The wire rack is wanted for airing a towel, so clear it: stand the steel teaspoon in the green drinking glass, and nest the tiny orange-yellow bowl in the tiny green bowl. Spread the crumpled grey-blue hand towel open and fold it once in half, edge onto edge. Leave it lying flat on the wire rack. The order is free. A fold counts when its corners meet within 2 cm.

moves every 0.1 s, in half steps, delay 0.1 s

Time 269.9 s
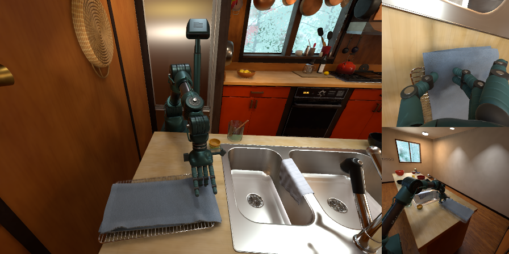C532 R511642380507596473513473405030t500475644i535598633m512523646r488523647l465599632

R500476504
R500470500i500504496
R500472500i500506494
R500484500
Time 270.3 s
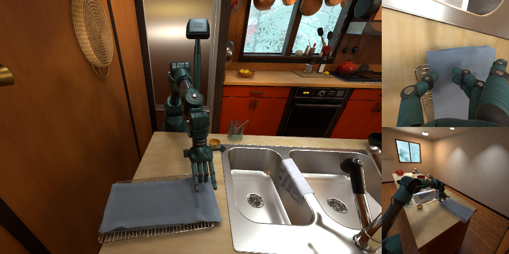C532 R511637381507596473513473405030t500475644i535598633m512523646r488523647l465599632

hold
Ri500504496
hold
R499502498
R502506490
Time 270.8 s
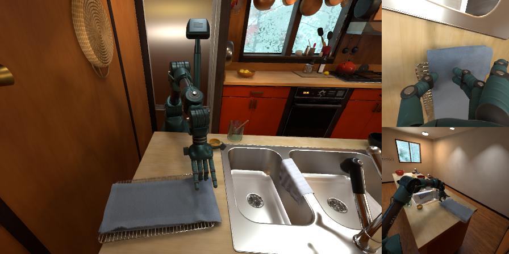C532 R511636381507596474513473405030t500475644i535599633m512523646r488523647l465599632

R503510479
R503516470i500504496
R503520465
R502522472
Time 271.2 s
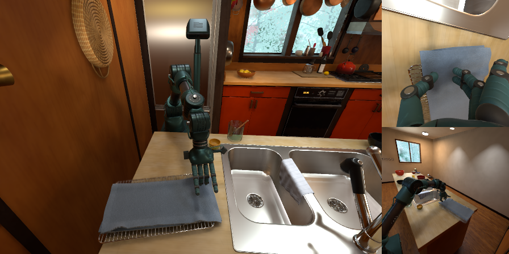C532 R512639375507596474513473405030t500475644i535598633m512523646r488523647l465599632

R501520484i500504496
R502516495
R502516499
hold
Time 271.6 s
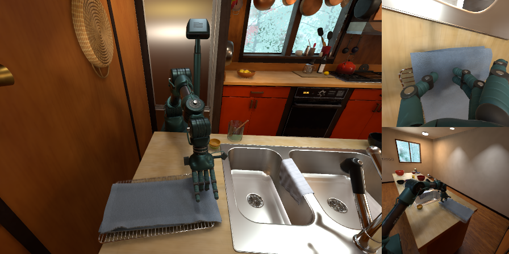C532 R512643373507596474513473405030t500475644i535598633m512523646r488523647l465599632

Ri500504496
hold
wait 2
R501500506i500504496
R499500512t500500501
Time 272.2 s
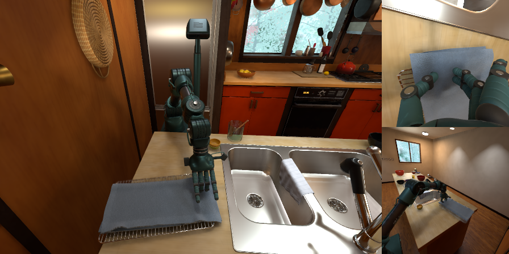C532 R512643374507596474513473405030t500475644i535598633m512523646r488523647l465599632

R498500519
R497500521t500499501
R500498522i500504496
R499498521t500499500
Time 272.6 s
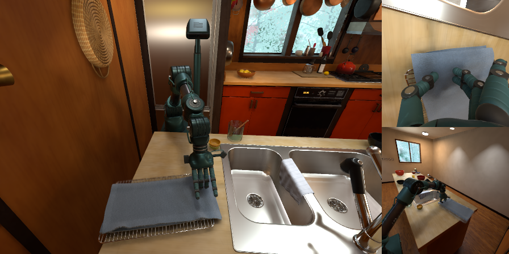C532 R512643378507596473513473405030t500475645i535597634m512523646r488523647l465599632

R500488513
R500474504
R498468501i500504497
R498470501
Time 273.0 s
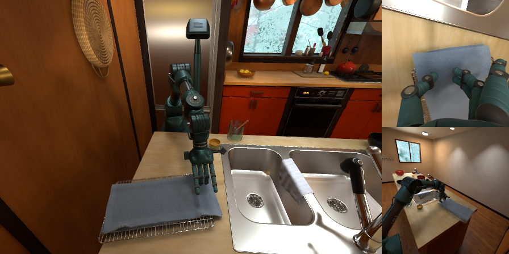C532 R512639379507596473513473405030t500475645i535597634m512523646r488523647l465599632

R500482500
Ri500504496
hold
Ri500504497
R496498497i500503498
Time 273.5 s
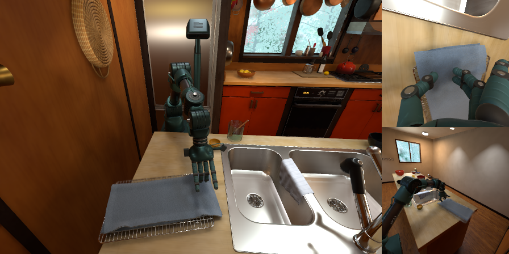C532 R512636380507596474513473405030t500475645i535599632m512523646r488523647l465599632

R480498487498500501500i500503497
R461500475496500502500
R433500455495500503500i500502498
R410498440492500506500
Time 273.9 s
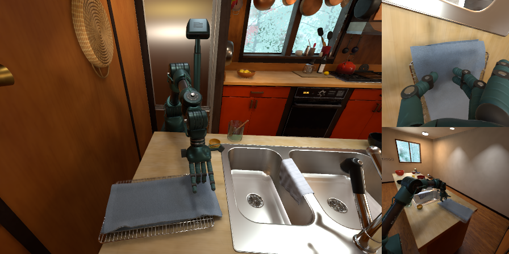C532 R506636376506596472513471405030t500475645i535600631m512523646r488523647l465599632

R393498432492502506500
R389496430492502506500
R389498430490502507500
R391498429490500507500
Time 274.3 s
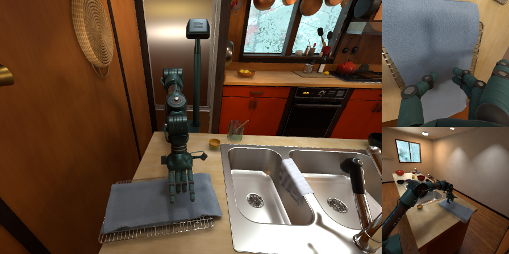C532 R484635362502594467513467407031t500475645i535601631m512523646r488523647l465599632

R389498428490502507500
R393500432492502506500
R405504444492502506500
R416514457
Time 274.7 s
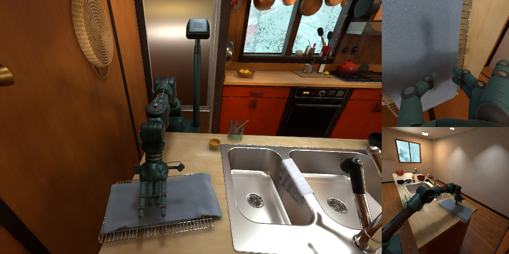C532 R461635347498592461514462409031t500475645i535601631m512523646r488523647l465599632

R434520475496500502500
R445528487
R459526494
R471526495
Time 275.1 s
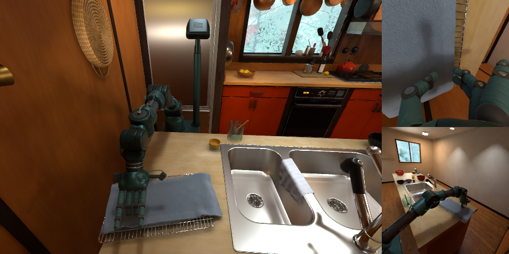C532 R448640342497592460515461409031t500475645i535601631m512523646r488523647l465599632

R485518496
R496512500
R500506500
hold
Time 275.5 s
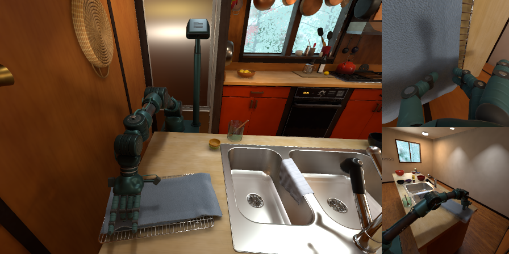C532 R445643342497591460515460409030t500475644i535601631m512523646r488523647l465599632

hold
hold
R493504499
R484504499
R474502497499500503500
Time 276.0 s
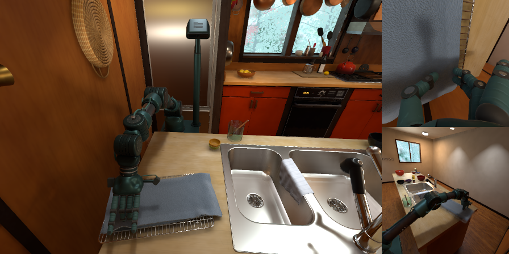C532 R443643342496591460515461409029t500476644i535601630m512523646r488523647l465599632

R470502497
R475498499t500498500
R480492501
R491472504
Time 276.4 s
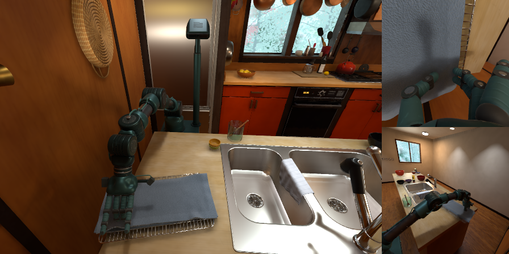C532 R439642341495591459515460409030t500475644i535601631m512523646r488523647l465599632

R495454509
R500448509
R499458507t500500501
R499476503t500501500
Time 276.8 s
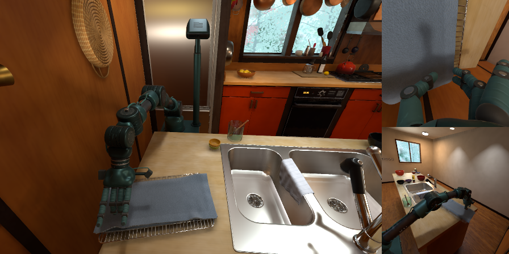C532 R438633343495591459515460410031t500474644i535601630m512523646r488523647l465599632

hold
hold
R519500506502500499500
R543500514504500498500
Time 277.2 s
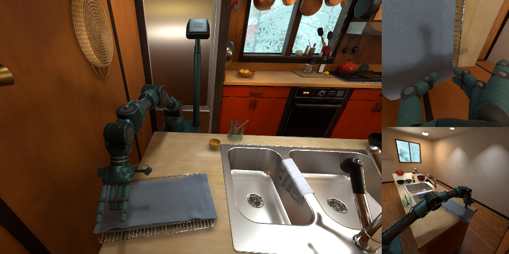C532 R439632344496591460515461409030t500475644i535601630m512523646r488523647l465599632

R576502527505500497500
R599502538506500495500
R618502544508498494500
R618502544508498494500
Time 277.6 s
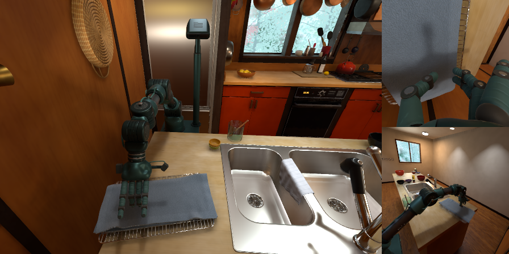C532 R458632351499593464514464408030t500475644i535601630m512523646r488523647l465599632

R620504543508498494500
R620502543510500493500
R622504544510498493500
R620504543509498491500
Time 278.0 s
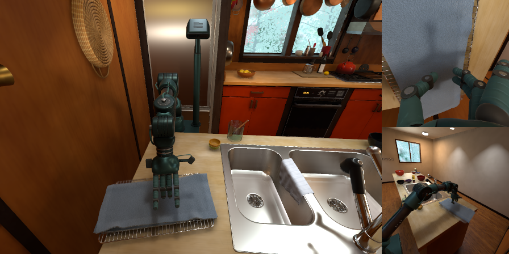C532 R483633360503595469513469406030t500475644i535601630m512523646r488523647l465599632

R610506542507498492500
R595510538506500495500
R573516535
R556520532
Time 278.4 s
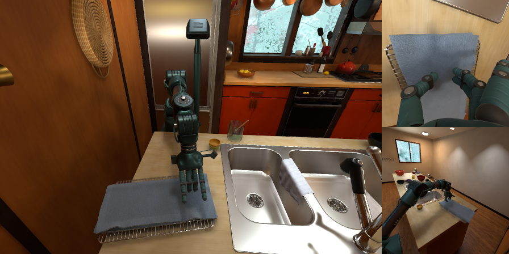C532 R504635368507596473513472405030t500475644i535601630m512523646r488523647l465599632

R545524531
R540524527
R529524519
R520520513
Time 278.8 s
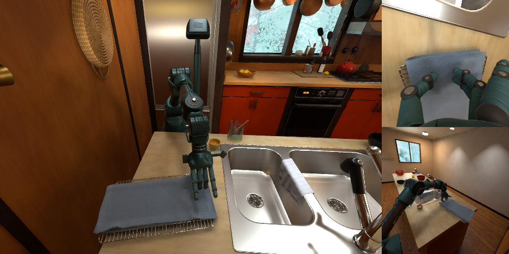C532 R512640374507596473513472405030t500475644i535601630m512523646r488523647l465599632

R508516507
R502510504
hold
hold
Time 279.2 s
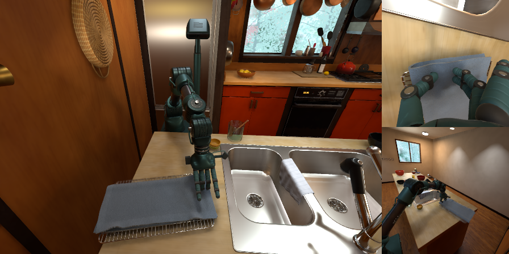C532 R513643375507596473513472405030t500475644i535601630m512523646r488523647l465599632

R499500498
hold
R500500500
R500500504
R500500509
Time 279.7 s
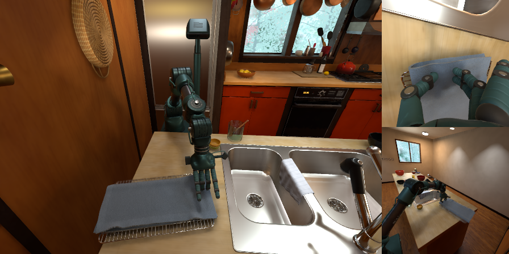C532 R513643375507596473513472405030t500475644i535601630m512523646r488523647l465599632

R500498513
R500498518
R499498521
R499498521
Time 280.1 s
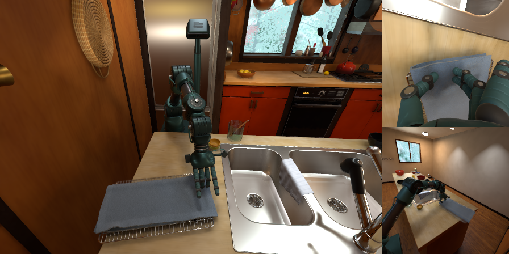C532 R513642378507596473513472405030t500475644i535601630m512523646r488523647l465599632

R500498518
R500498513
R501500506502500499500
R501500502
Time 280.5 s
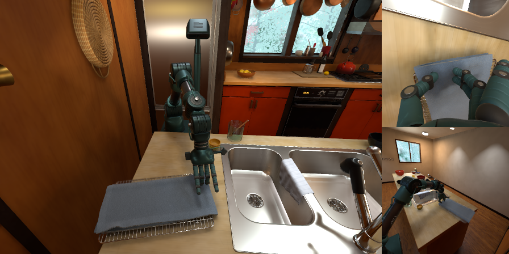C532 R513642381507596473513472405030t500475644i535601630m512523646r488523647l465599632

hold
hold
R500492500
R498484501
R496470504
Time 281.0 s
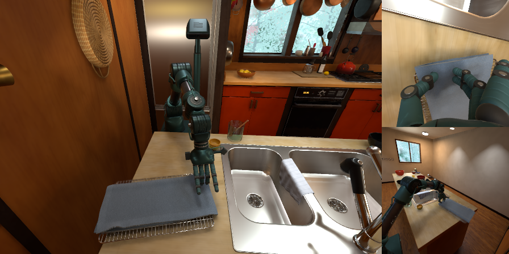C532 R513641381507596474512473405030t500475644i535601630m512523646r488523647l465599632

R489458510t500498500m500502500r500502500
R477446520t500494500m500505500r500505500
R463442534t500491500m500508500r500509500
R450440547t500491500m500508500r500508500
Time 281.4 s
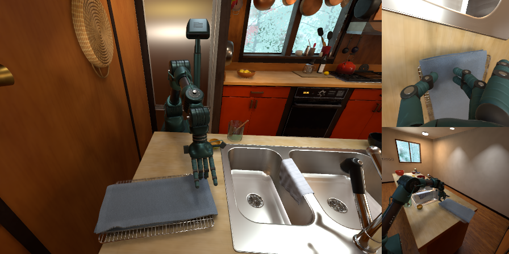C532 R509632384507596473512473405035t500473644i535601630m512526647r488526647l465599632

R441438556
R437442562503500501500
R434444566508502503500
R437452567512502505500
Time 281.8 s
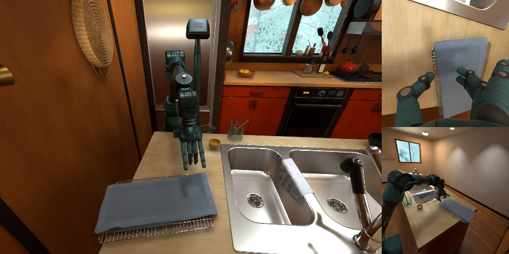C532 R497619396507596474513473404049t500466644i535601630m512533647r488532647l465599632

R436456569512502505500
R439460566513504505500
R445464561513504505500
R458472545512502505500
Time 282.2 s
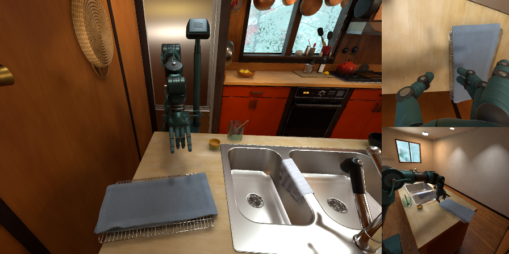C532 R484610410504598482511482402049t500465644i535601630m512533647r488533647l465599632

R473480531
R485492514504502503500
hold
hold
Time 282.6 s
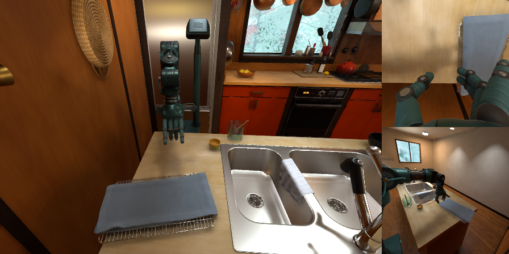C532 R479607416502599485510485402049t500465644i535601630m512533647r488533647l465599632

hold
R487498506502502499500
R471496514504504500500
R445494525504508500500
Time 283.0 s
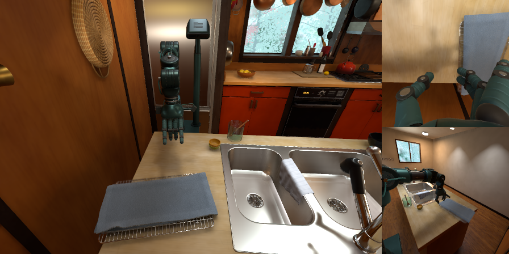C532 R477607417502599487509486401049t500465644i535601630m512533647r488533647l465599632

R427492534505510502500
R417490539507512501500
R422494536507512501500
R437494527504508500500
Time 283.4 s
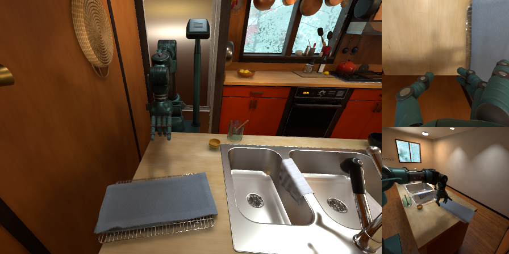C532 R462605424500600491502491400049t500465644i535601630m512533647r488533647l465599632

R458496519504506500500
R480498510
R495498503
R500500500
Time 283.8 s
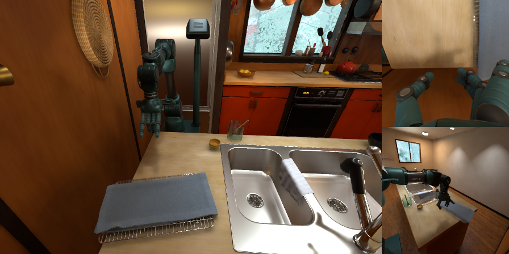C532 R455604427500600493498493400049t500465644i535601630m512533647r488533647l465599632

hold
R499502498t500498500m500502500r500502500
R492502493501492502500t500495500m500505500r500505500
R479506484499482503500t500491500m500508500r500509500
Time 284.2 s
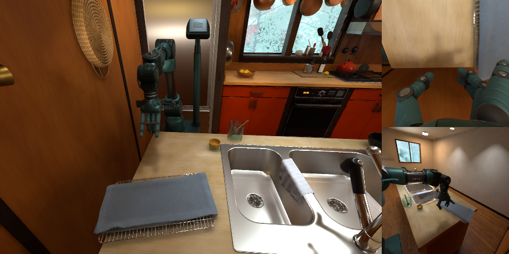C532 R454605427500600493500493400052t500464644i535601630m512534647r488534647l465599632

R463512471499470503500t500491500m500509500r500509500
R450518458500458504500m500506500
R442522451500450504500
R439522450498448505500t500497500
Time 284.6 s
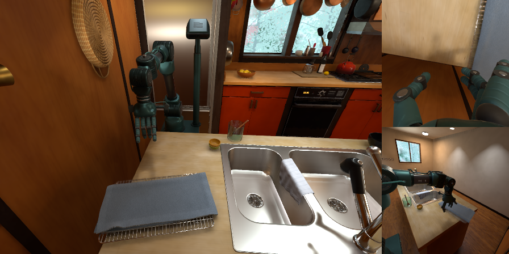C532 R445608419499600493528493404068t500457644i535601630m512542647r488543647l465599632

R435522450498448505500
R436522447499446507500
R437522449499446507500
R436524447498446505500
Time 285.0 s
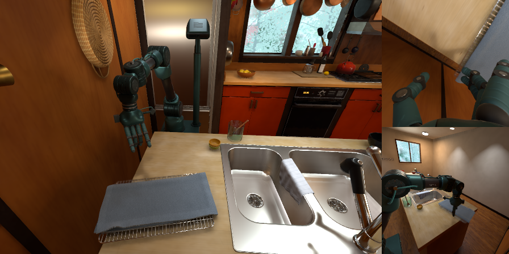C532 R431613408498600492563495422069t500455644i535601630m512542647r488543647l465599632

R437522449498446505500
R437522449498446505500
R440520451498450505500
R444522454498454505500
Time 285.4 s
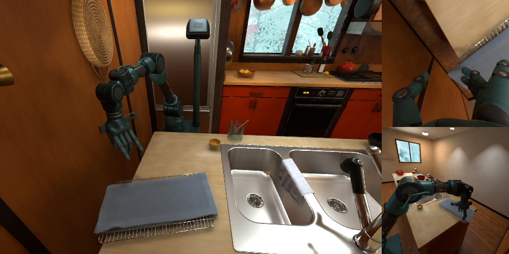C532 R418617398498600491587497451069t500455644i535601630m512542647r488543647l465599632

R458516465498464505500
R472510476499476503500
R486504489499488503500
hold
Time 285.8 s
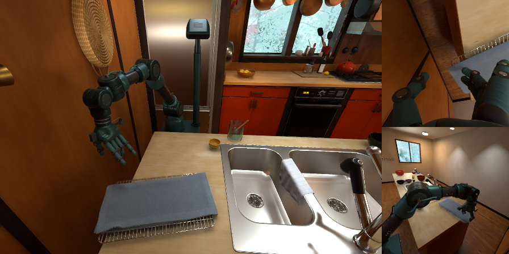C532 R411620392498599490595499469069t500455644i535601630m512542647r488543647l465599632

hold
hold
R507492510
R515484522
R523472538
